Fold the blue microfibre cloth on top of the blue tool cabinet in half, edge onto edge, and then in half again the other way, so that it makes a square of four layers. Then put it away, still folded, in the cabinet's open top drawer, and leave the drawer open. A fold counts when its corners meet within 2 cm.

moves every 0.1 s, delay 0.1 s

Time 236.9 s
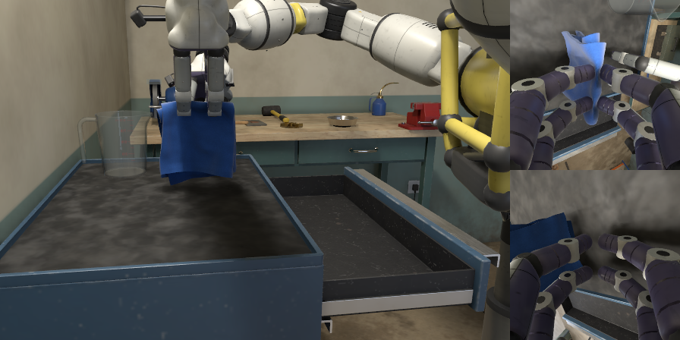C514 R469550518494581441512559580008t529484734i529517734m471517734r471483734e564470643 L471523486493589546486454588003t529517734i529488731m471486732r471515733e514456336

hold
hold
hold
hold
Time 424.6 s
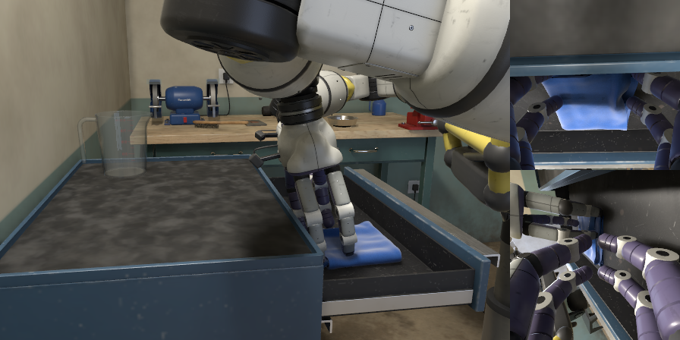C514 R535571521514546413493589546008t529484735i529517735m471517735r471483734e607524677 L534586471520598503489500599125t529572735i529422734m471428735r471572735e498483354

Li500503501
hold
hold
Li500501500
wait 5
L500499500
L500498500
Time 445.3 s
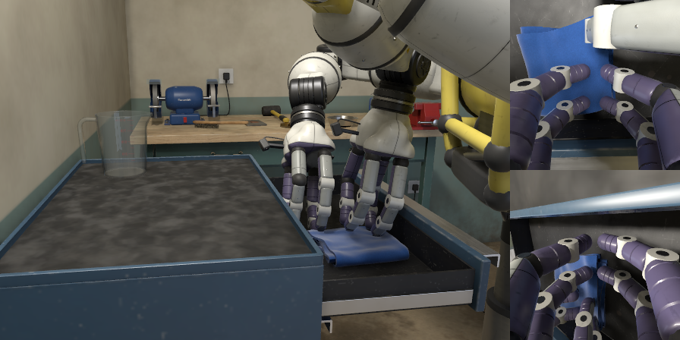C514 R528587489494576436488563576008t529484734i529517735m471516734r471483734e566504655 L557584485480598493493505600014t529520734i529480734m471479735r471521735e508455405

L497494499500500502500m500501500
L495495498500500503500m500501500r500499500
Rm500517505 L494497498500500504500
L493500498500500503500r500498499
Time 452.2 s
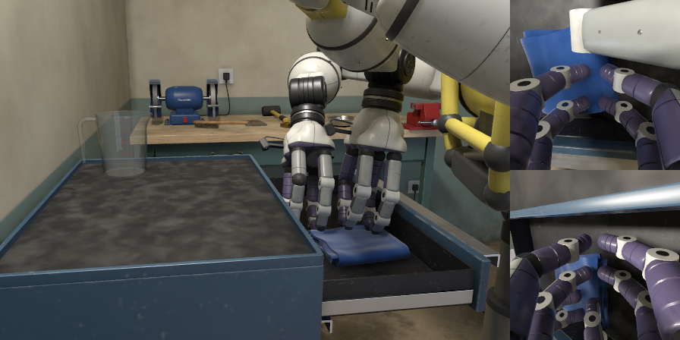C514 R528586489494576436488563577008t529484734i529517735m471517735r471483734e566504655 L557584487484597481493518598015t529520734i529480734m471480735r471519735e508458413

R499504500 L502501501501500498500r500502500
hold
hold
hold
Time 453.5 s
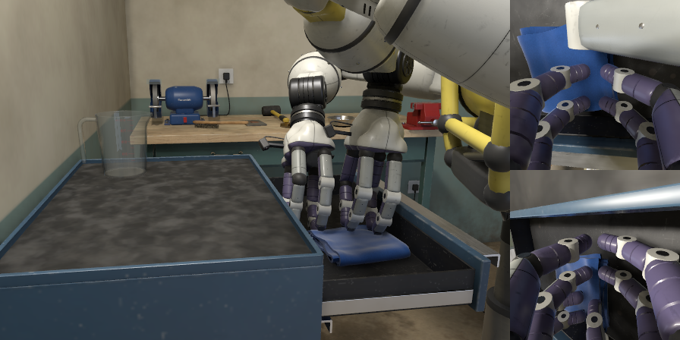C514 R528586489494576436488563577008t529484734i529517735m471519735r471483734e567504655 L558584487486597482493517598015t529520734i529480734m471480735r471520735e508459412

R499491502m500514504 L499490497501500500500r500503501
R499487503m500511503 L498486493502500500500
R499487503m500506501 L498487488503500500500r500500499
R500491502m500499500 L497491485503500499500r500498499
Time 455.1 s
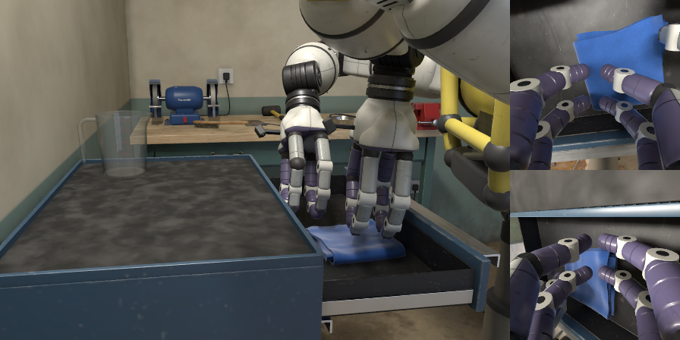C514 R528578491499577436489563577008t529484735i529517735m471517735r471483734e567500655 L555576459493600498504503600015t529520734i529480734m471480735r471520735e503463360

R501499496502498495500 L488499479500503493500
R503499495502498494500 L488499480500503492500e505517460
R505499495503498493500 L488499482499503492500
R505498494503498492500 L485499484499502491500
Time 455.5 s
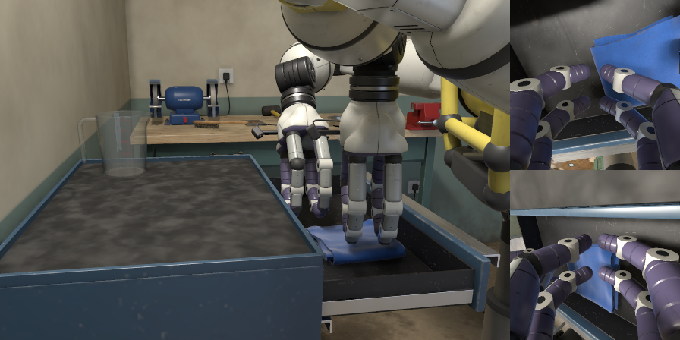C514 R530578490507579439492562578008t529484735i529517735m471517735r471483734e563500651 L551576451505600500509500600015t529520734i529480734m471480735r471520735e505471341

R504499493504497492500 L486501489499502492500
R504500493504497492500 L487501493499502493500
R504500492504497492500 L488502497498501494500
R504501493504498493500 L489503499498501496500
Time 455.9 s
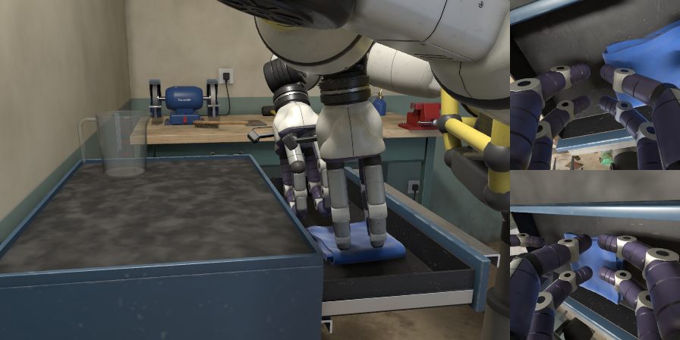C514 R532577487518580444496558581008t529484735i529517735m471517735r471483734e556499644 L546576446517599499513499599015t529520734i529480734m471480735r471520735e506479333

R503501491503498494500 L490505500499501497500
R504502490502498495500 L492507500499500498500
R503504491 L495508500
R501505494501500499500 L498509501
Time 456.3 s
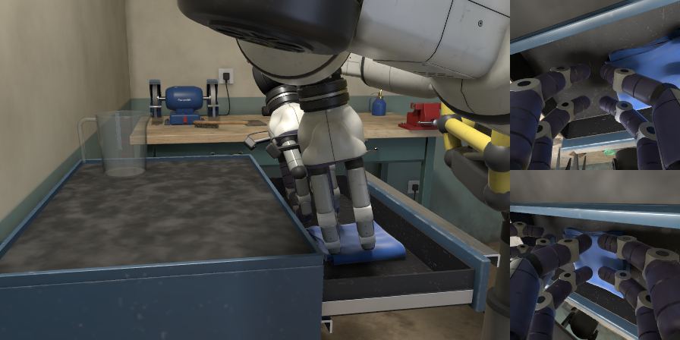C514 R534578483527581448499555584008t529484735i529517735m471517735r471483734e550499638 L542578446522597497513500599015t529520734i529480734m471480735r471520735e505483333

R500503498 L500506501
hold
L500500500
hold
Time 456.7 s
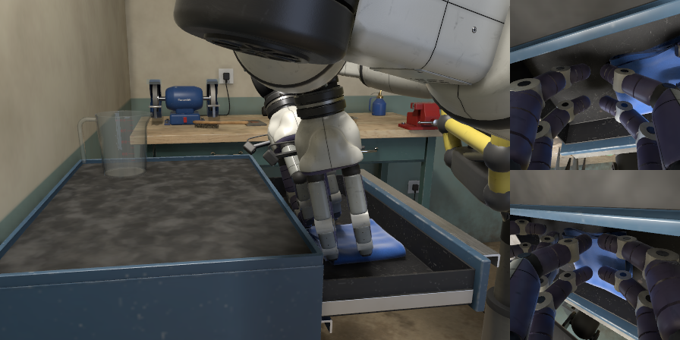C514 R534579482528581448499554584008t529484735i529517735m471517735r471483734e549499637 L542580446522598497513500599015t529520734i529480734m471480735r471520735e504483333

hold
R502500504498500501500
R504499509497500502500
R504499512497501503500
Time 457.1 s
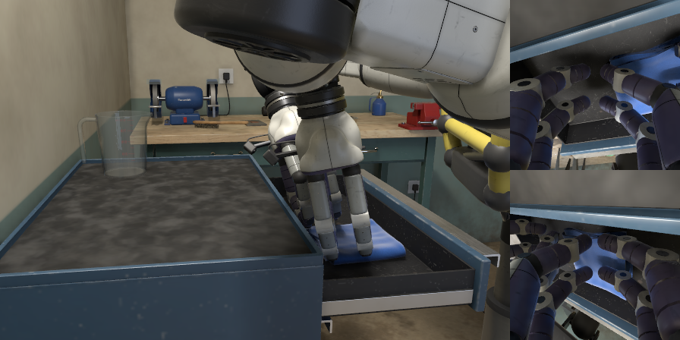C514 R535579483527581447498555583008t529484735i529517735m471517735r471483734e552500640 L542580446522598497513500599015t529520734i529480734m471480735r471520735e504483333

R504499511497501502500e515502517
R504499510497500502500e514502515
R505499511497500502500e514504514
R504499511497500502500e515504515
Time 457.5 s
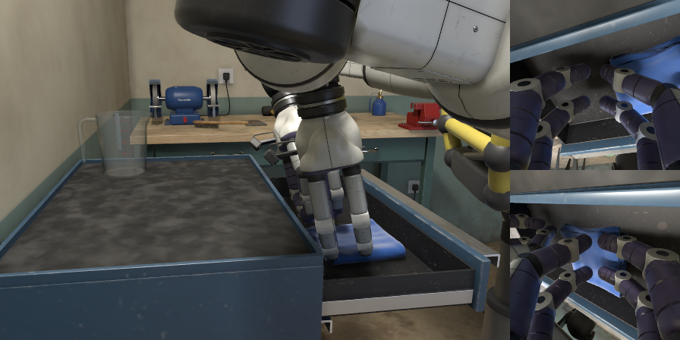C514 R536578488523579443497559581008t529484735i529517735m471517735r471483734e558501647 L542580446522598497513500599015t529520734i529480734m471480735r471520735e504483333

R504500510497500501500 Le500499500
R505500510497500501500
R504499511497501502500
R505499511497501502500
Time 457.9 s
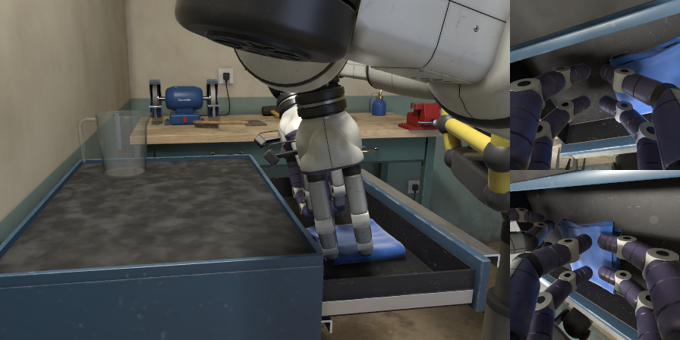C514 R538578492520577439496562578008t529484735i529517735m471517735r471483734e565503653 L542580446522598497513500599015t529520734i529480734m471480735r471520735e504483333

R504499509498500502500
R502500506
hold
R500500500500500499500
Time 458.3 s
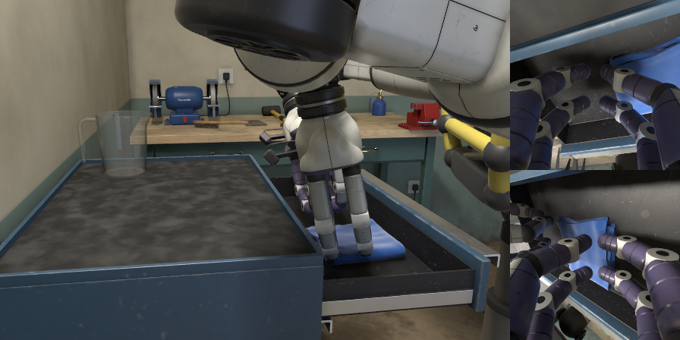C514 R539577495518576437494564576008t529484735i529517735m471517735r471483734e569504657 L542580446522598497513500599015t529520734i529480734m471480735r471520735e504483333

hold
hold
L500500501502499500500
L499500501503499500500
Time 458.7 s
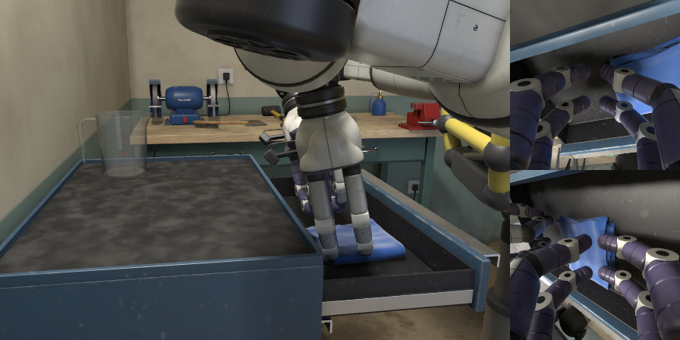C514 R539577495518576437495564576008t529484735i529517735m471517735r471483734e569505657 L542580446522598497513500599015t529520734i529480734m471480735r471520735e504483333

L499500501503498501500
L499500501503498501500
L499501501503498501500
L499501501503498501500
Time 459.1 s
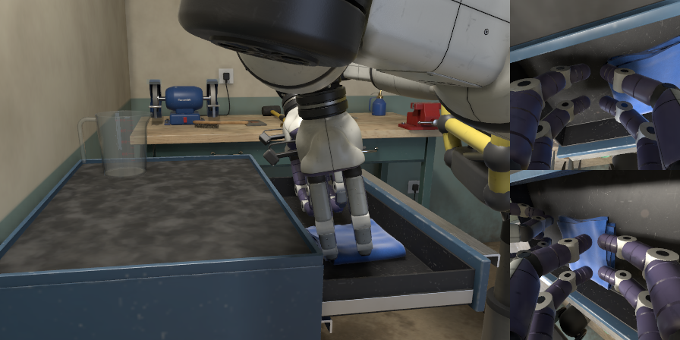C514 R539577495518576437495564576008t529484735i529517735m471517735r471483734e569505657 L541580447520598502511496599015t529520734i529480734m471480735r471520735e506484329

L499502503503498501500
L499502503503498501500
L498504503503498501500
L498506504
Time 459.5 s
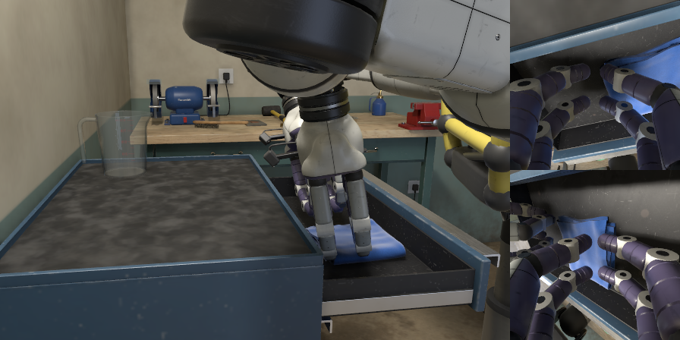C514 R539577495518576437495564576008t529484735i529517735m471517735r471483734e569505657 L541581448519598507508492599015t529520734i529480734m471480735r471520735e507486327

L499508505502499500500e500501500
L499508504e499503501
L499505501e500501501
Le500502500
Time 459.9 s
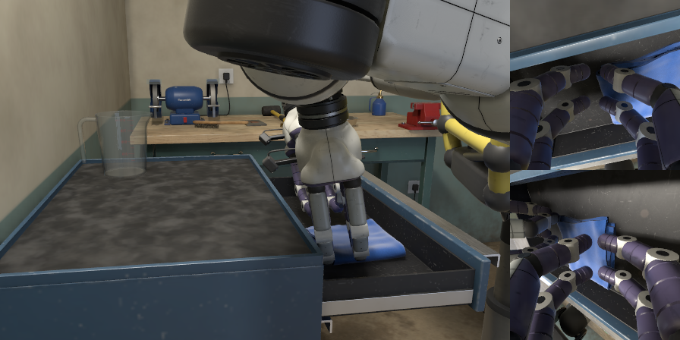C514 R539577495518576437495564576008t529484735i529517735m471517735r471483734e569505657 L540584450519598509506490599015t529520734i529480734m471480735r471520735e506487327

hold
hold
hold
L501502500
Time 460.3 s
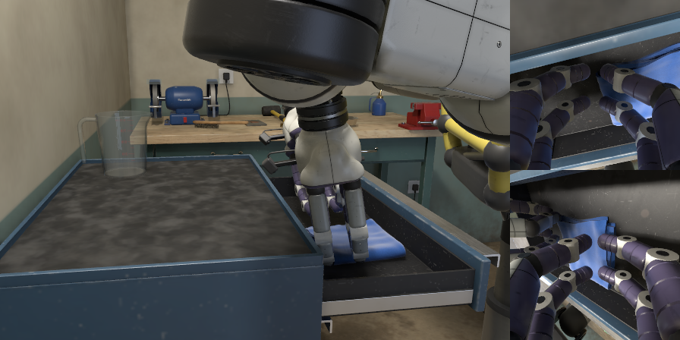C514 R539577495518576437495564576008t529484735i529517735m471517735r471483734e569505657 L540585450518598509506490599015t529520734i529480734m471480735r471520735e506487327

L500503500
L500504500
L500503500
L500503500
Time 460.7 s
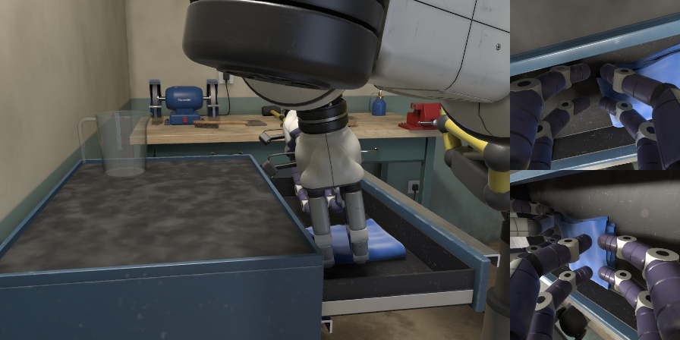C514 R539577495518576437495564576008t529484735i529517735m471517735r471483734e569505657 L540586450519598509506489599015t529520734i529480734m471480735r471520735e506488327

L500503500
L500503500
L500503500
L500502500
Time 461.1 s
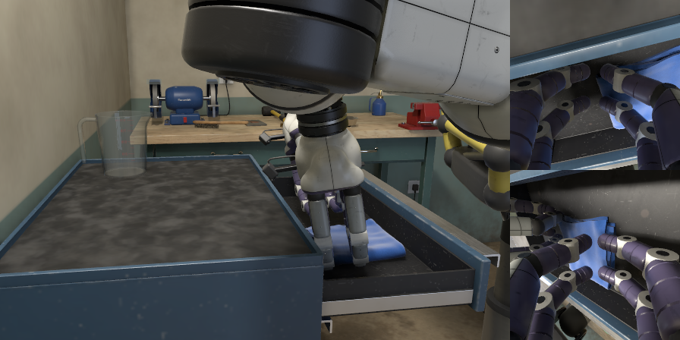C514 R539577495518576437495564576008t529484735i529517735m471517735r471483734e569505657 L540587450519598509506489599015t529520734i529480734m471480735r471520735e506489327

L500502500
L500502500
L500503500
hold
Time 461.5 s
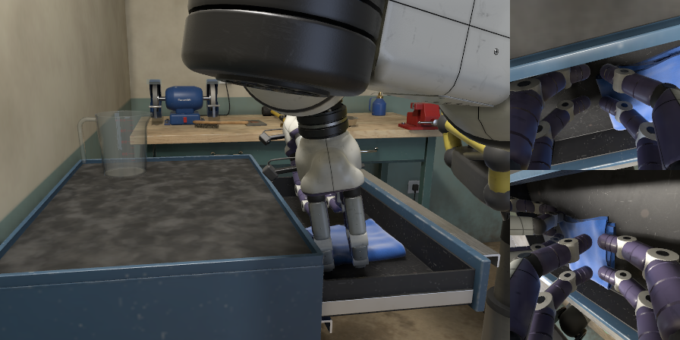C514 R539577495518576437495564576008t529484735i529517735m471517735r471483734e569505657 L540588450518598509506489599014t529520734i529480734m471480735r471520735e506489327

L500500500
Li500500501
hold
Lt500501501
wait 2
R495500493502500499500
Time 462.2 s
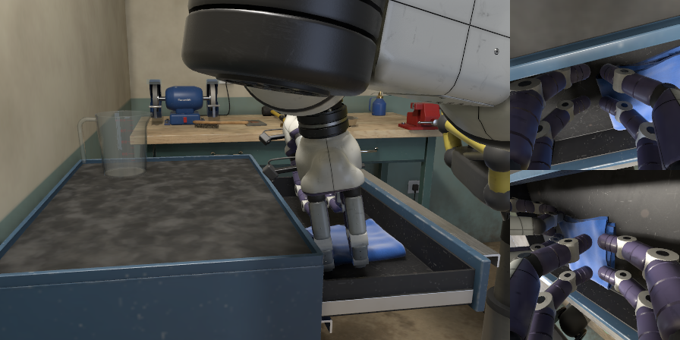C514 R539577495518576437495564576008t529484735i529517735m471517735r471483734e569505657 L540588450518598509506489599014t529520735i529480735m471480735r471520735e506489327

R490499486504500499500
R487499482506499498500
R487499482506499498500
R489502484506499498500 Li500499500
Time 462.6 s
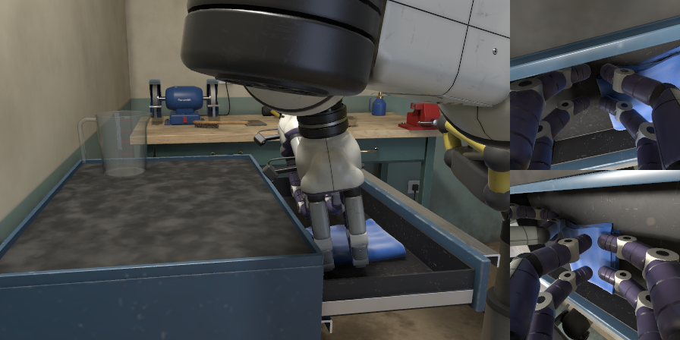C514 R535577490521579442496560580008t529484735i529517735m471517735r471483734e558501647 L540588450518598509506489599014t529520735i529480735m471480735r471520735e506489327

R490505485505500498500
R493508489503500498500
R495510493502500498500 Lt501501500
R498510497
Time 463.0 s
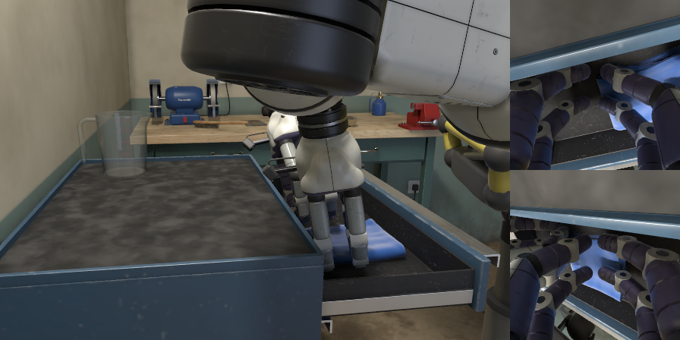C514 R532580485525581448497555584008t529484735i529517735m471517735r471483734e550500638 L540588450518598509506489599015t529520735i529480735m471480735r471520735e506489327

R499510499500501499500
R501508500500500499500
R501506501501500498500e498500498
R502503500502500497500e497498497
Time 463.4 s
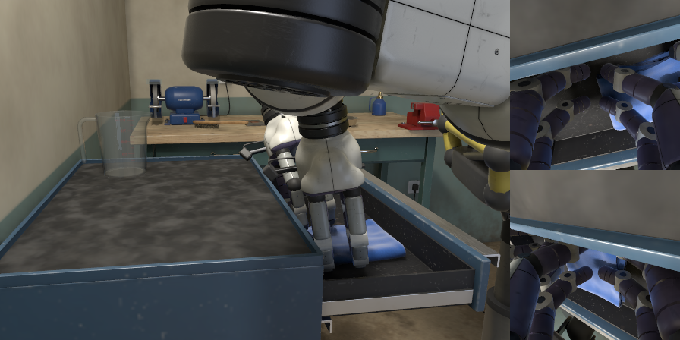C514 R532584484527581448499554584008t529484735i529517735m471517735r471483734e549502637 L540588450518598509506489599015t530520735i529480735m471480735r471520735e506489327

R503502500502500497500e496497494 Lt499500500
R503502500502500498500
R502502500502500498500
hold
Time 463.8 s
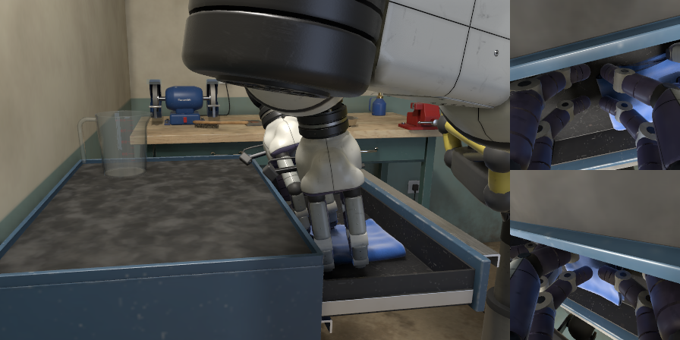C514 R533585484530581451501552586008t529484735i529517735m471517735r471483734e548501635 L540588450518598509506489599015t529520735i529480734m471480735r471520735e506489327

hold
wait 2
R501501500
R501502500
R501503500
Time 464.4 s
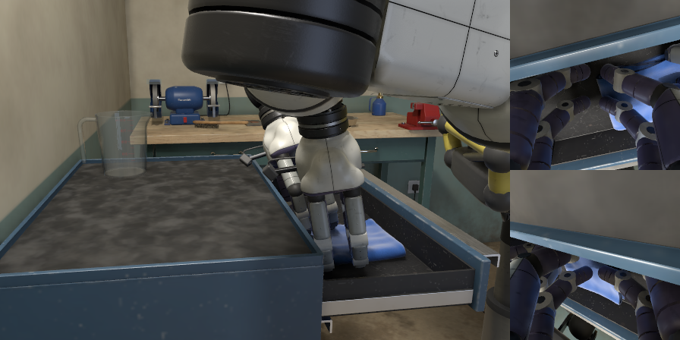C514 R533585484531582451501551586008t529484735i529517735m471517735r471483734e548501635 L540588450518598509506489599015t529520735i529480734m471480735r471520735e506489327

R500502500
R500502500 Lt501500500
R500502500
R500503500
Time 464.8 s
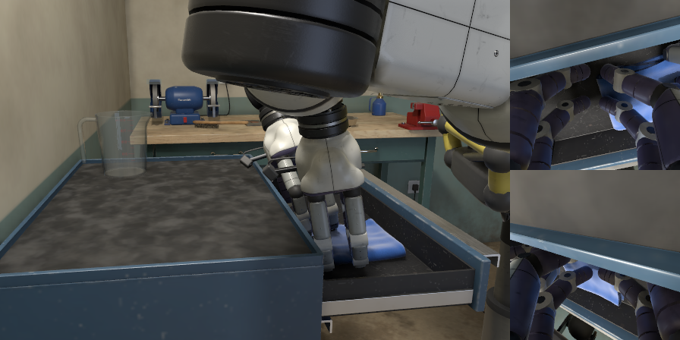C514 R533586484531582451501551586007t529484735i529516734m471517735r471483734e547502635 L540588450518598509506489599015t530520735i529480735m471480735r471520735e506489327

R500503500
R500503500
R500503500
Ri500503501
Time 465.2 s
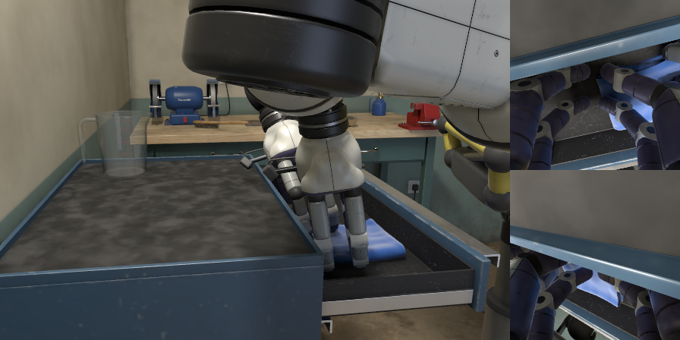C514 R533587485531582451501551586005t529484735i529514733m471516734r471483734e548502635 L540588450518598509506489599015t530520735i529480735m471480735r471520735e506489327

Ri500504502 Lt499499500
Ri500505502
hold
Ri500506503
Ri500507503
Rm500501501 L500501500
R500501500i500508503 Lt501500500
R500501501
R500502502i500508503
R501502503i500508503 Lt500501500
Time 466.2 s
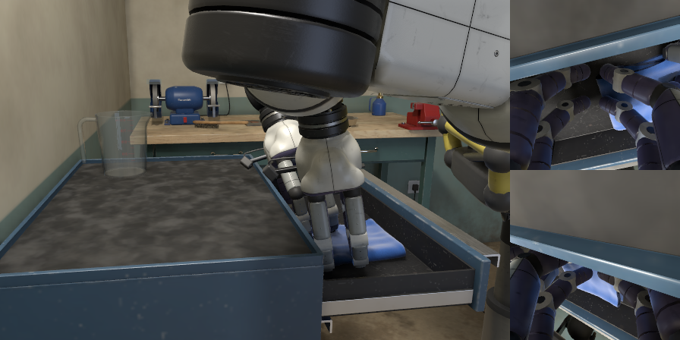C514 R533587485531582451501551586006t529484734i529515734m471516735r471483734e548502636 L540588450518598509506489599014t530520735i529480734m471480735r471520735e506489327

R501502504i500509503
R500502504m500502500
R500502504
R499502504i500510503
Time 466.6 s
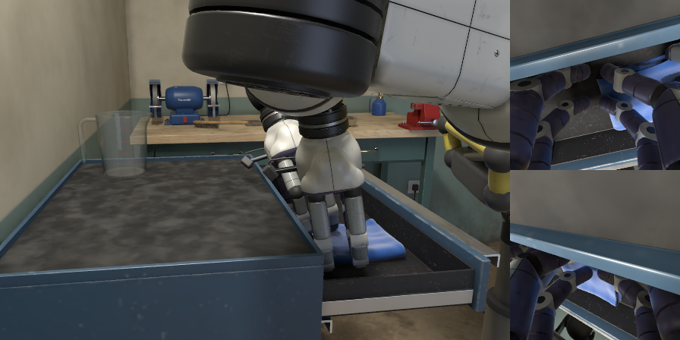C514 R534587486531582451501551586006t529484734i529515734m471516734r471483734e549502637 L540588450518598509506489599015t530521735i529480734m471480735r471520735e506489327

R499502505i500510504
R499502504m500502501
R500502503i500511504 Lt500499500
R500502503
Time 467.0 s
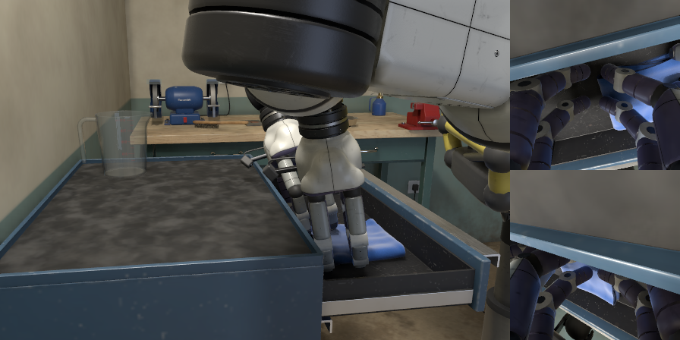C514 R534587487531581451501551586006t529484734i529515734m471517734r471483734e550502638 L540588450518598509506489599016t530521735i529480734m471480735r471520735e506489327

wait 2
Ri500512503
hold
Ri500512504
R499500501 Lt499498500i500499501
